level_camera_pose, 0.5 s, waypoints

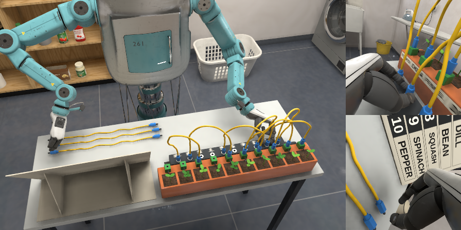R -499 933 726, -55 82 -14, 22 -3 -98, 12, tips 15 27 124, 16 66 125, 6 43 74. L 368 942 746, 5 57 -82, -100 2 -5, 3, tips 18 -36 124, 16 -64 126, 7 -44 65. Base. Camera 987, -1 72 69, 100 1 0
R375733431445582486522497402012t500500500i500500500m500500500 L592735436505557418400502495003t500500500i500500500m500500500 B500500500

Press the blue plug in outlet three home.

Rm500500499 L588734442506558418400502494010t498507500i500498499m500500505
